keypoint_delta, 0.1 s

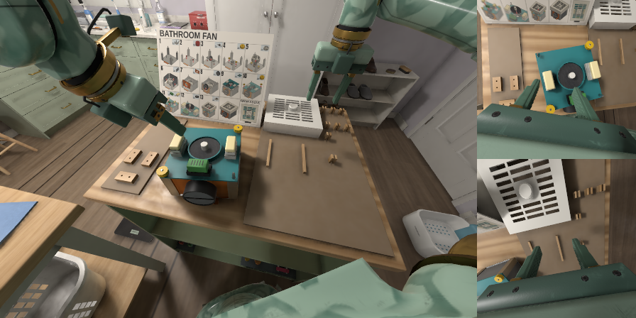R 236 229 417, 0 100 0, 98 0 -21, 60. L -150 206 266, 23 89 40, 88 -1 -47, 64. Base. Head -17 50. Camera 1260, 0 77 64, 100 0 0

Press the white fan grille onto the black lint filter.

R496506521500501500500501500 L466501495516497478515498509 B500500500 E500500
